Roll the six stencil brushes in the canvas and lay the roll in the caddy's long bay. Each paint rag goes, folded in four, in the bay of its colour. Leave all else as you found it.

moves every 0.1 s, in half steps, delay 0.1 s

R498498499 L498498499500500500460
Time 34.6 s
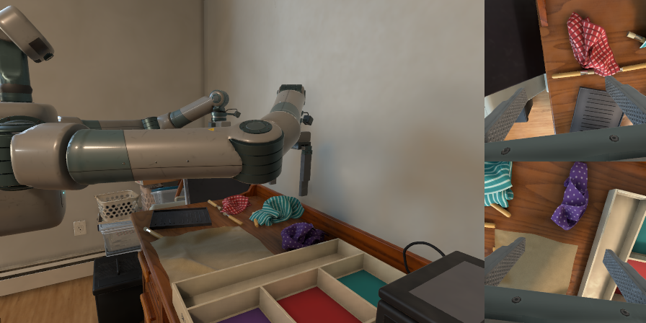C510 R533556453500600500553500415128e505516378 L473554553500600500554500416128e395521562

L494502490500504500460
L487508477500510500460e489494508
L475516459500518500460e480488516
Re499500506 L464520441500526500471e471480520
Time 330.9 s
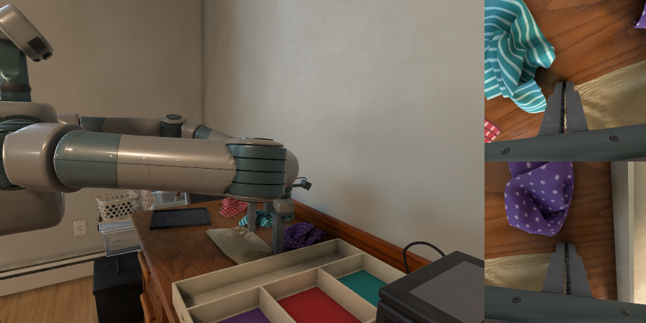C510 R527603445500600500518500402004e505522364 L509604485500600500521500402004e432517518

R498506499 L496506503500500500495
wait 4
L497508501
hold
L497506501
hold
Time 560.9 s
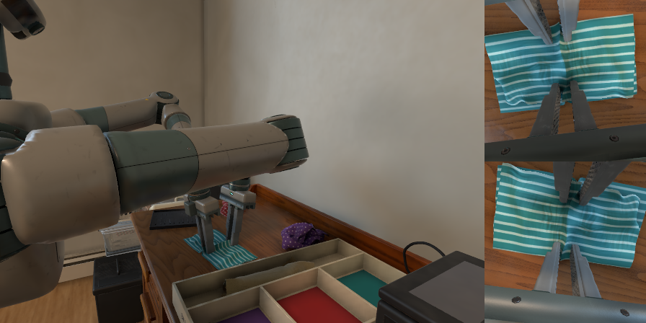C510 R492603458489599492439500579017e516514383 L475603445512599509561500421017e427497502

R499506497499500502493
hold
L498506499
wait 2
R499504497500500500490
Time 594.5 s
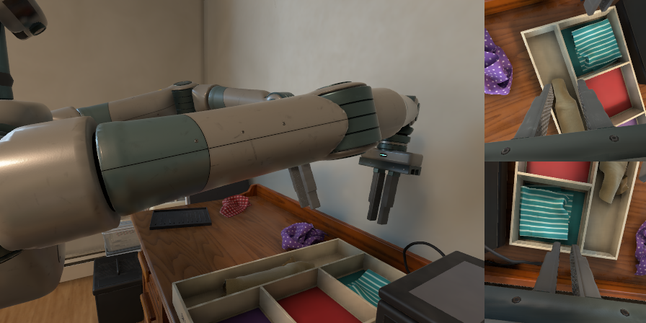C510 R582564412488599493452500588017e534501353 L544559423530594484525476406040e452490479

L485502560522538498500
L488502555520538497500e487504516
L493504555521540495500
L496504553521540495500
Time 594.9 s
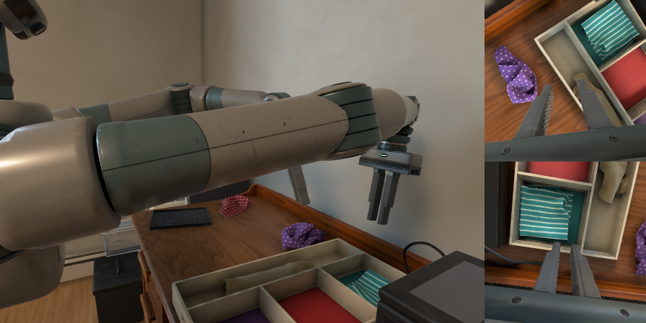C510 R583564412487599493452500588017e534501353 L542560434528595489501488401040e448491483

L499506547523540496500
L503506545523538496500
L505506541523538496500
L506506540520538497500
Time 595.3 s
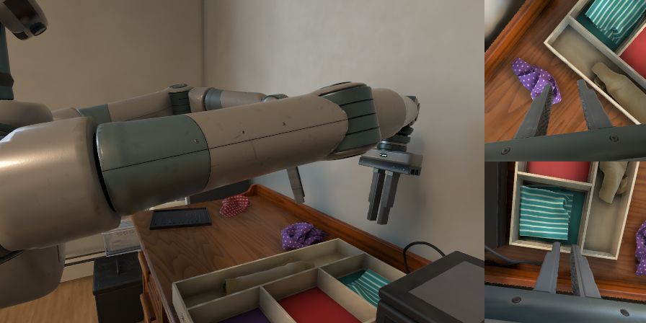C510 R583564412488599493452500588017e534501353 L542561444529596496472504404040e446492485

L506506535519540499500
L508508536518540501500e506508497
L509510534518540501500
L511514534518540501500
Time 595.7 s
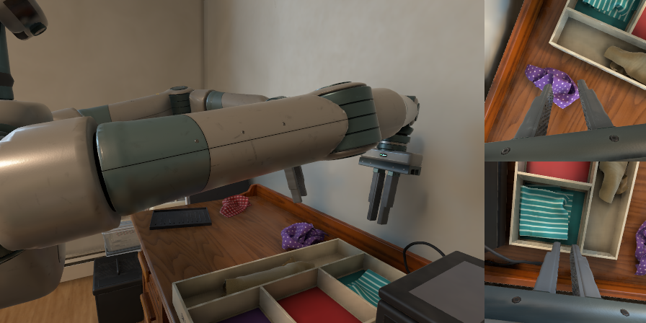C510 R583564412488599493452500588017e534501353 L544563451528596499449514415040e446493486

L512518532517540502500
L514522533517542502500
L514524533517542502500
L516526534518540501500
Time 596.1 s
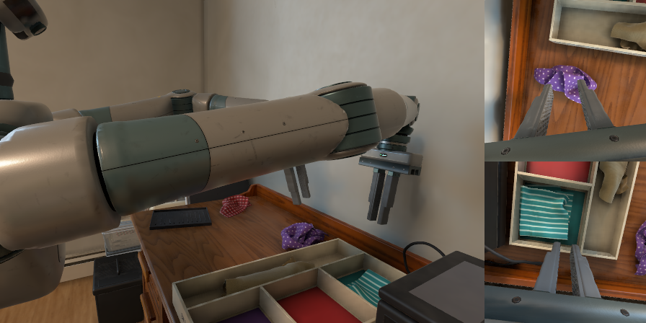C510 R583564412488599493452500588017e534501353 L547566456527596502430521431040e448496485

L517526532518540501500
L518528530518540501500e518520487
L521530528517540502500
L522532526517540502500
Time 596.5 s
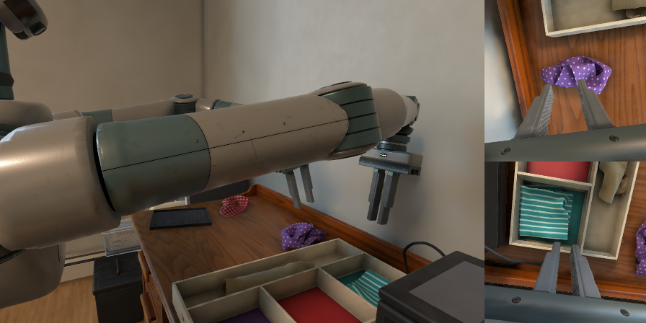C510 R583564412488599493452501588017e534501353 L551572463526596506413526457040e451500484

L520532522515538501500
L516530520513534501500
L513522514512526500500
L511514508509518500500
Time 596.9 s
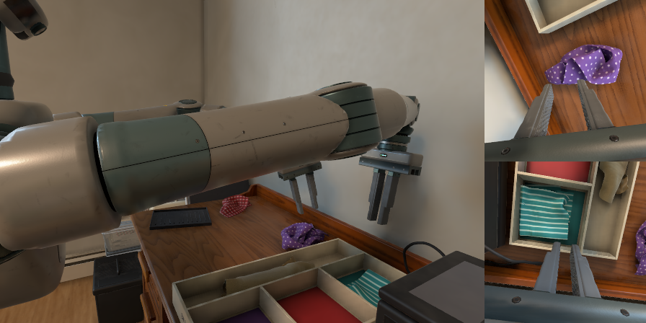C510 R583564412488599493452501588017e534501353 L554578467527596508406528480040e453505482

hold
hold
hold
hold
L499500502501500498495
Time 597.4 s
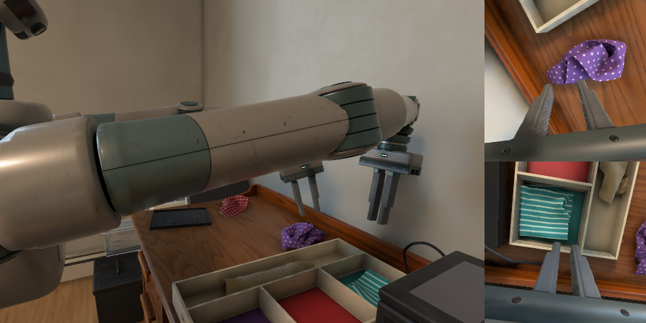C510 R583564412488599493452500588017e534501353 L555579467527596509405528484040e454505481

L500506500
L500510500
L502510501
L502510501
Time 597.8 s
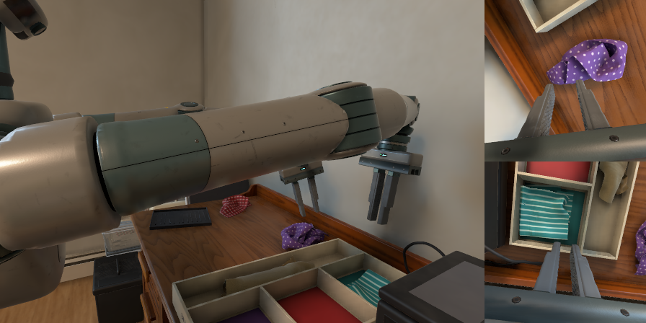C510 R583564412488599493452500588017e534501353 L556581467527596509405528484035e454506481

L502510501
L502510501
L502512501
L502512501
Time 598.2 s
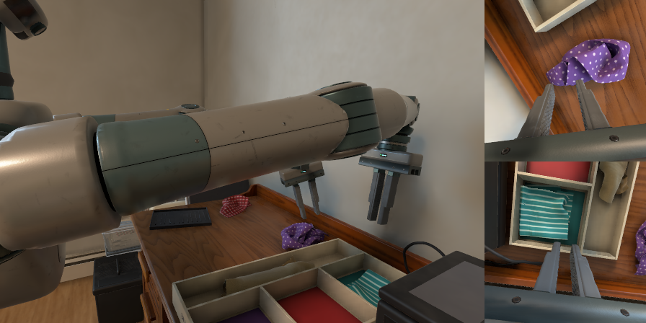C510 R583564412488599493452500588017e534501353 L557582468527596509405528484035e455508480

L500512500
L502510501
L502512501
L502512501
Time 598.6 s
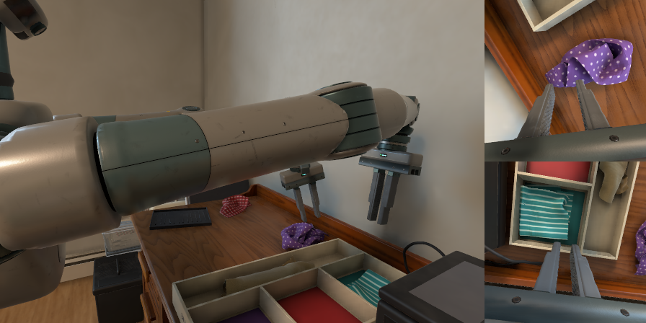C510 R583564412488599493452500588017e534501353 L557585468527596509405528484035e456510480

L502512501
L502510501
L500510500
L500512500e510508490
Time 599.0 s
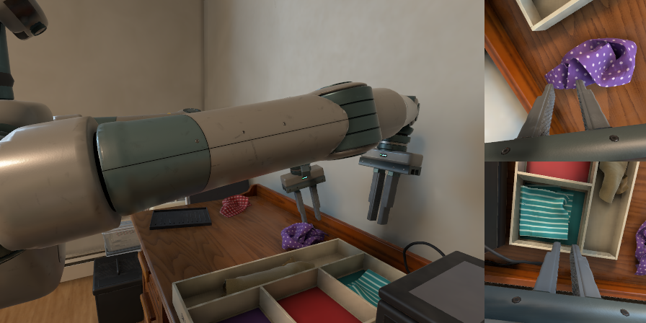C510 R583564412488599493452500588017e534501353 L558587468527596509405528484035e456511479

L500512500
L502510501
L502510501
L502512501
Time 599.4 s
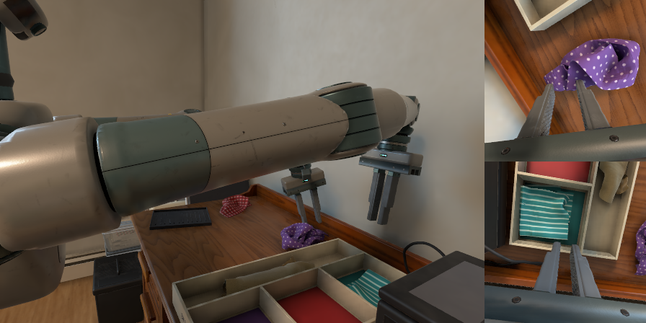C510 R583564412487599493452500588017e534501353 L559590468527596509405528484035e457512479

L502512501
L500510500
L500510500
L501510498
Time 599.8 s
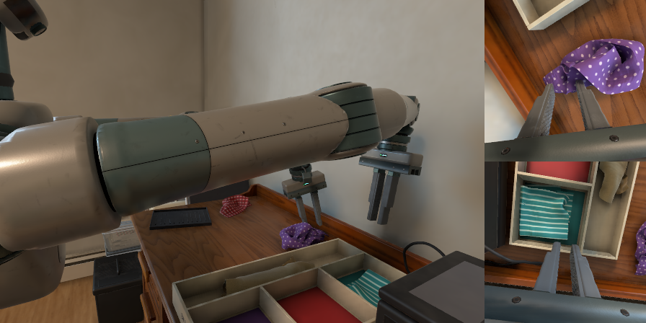C510 R583564412488599493452500588017e534501353 L559592469527596509405528484035e457513478

L501512498
L501510498
hold
hold
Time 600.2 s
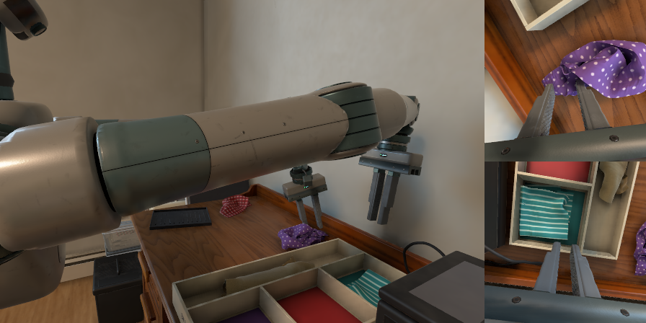C510 R583564412488599493452500588017e534501353 L560595469527596509405528484035e458515477

hold
L493500501500500500513
L492504502
L492508502
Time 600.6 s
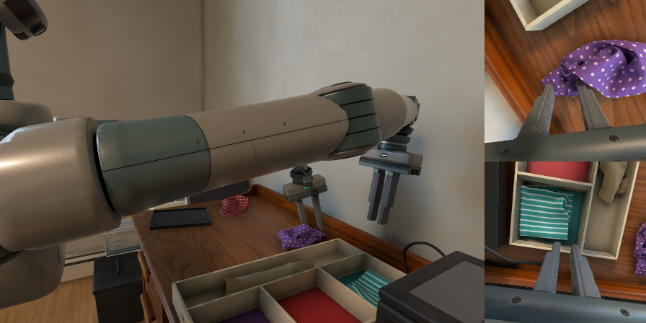C510 R583564412487599493452500588017e534501353 L560595469527596509405528484048e458515478

L496512503
L498512504
L502510505
L501506503
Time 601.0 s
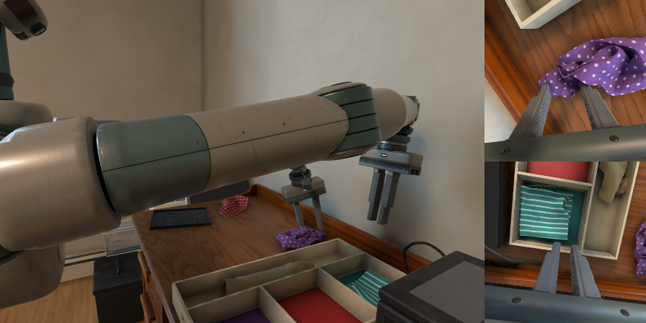C510 R583564412488599493452500588017e534501353 L559597470527596509405528484048e458517478

hold
hold
hold
hold
L498498499500500500460
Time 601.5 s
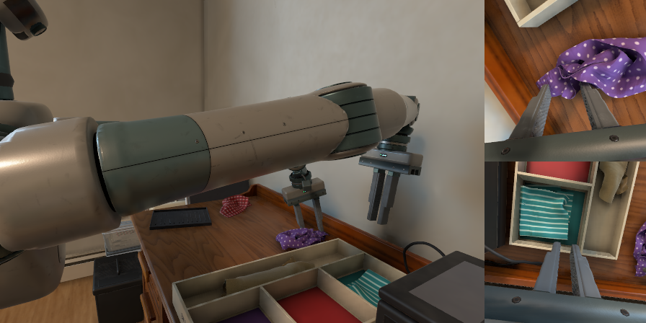C510 R583564412488599493452500588017e534501353 L560598470527596509405528484048e458518478

L498498499500500500460
L498498499500500500490
L498498499500500500495
L498498499500500500490
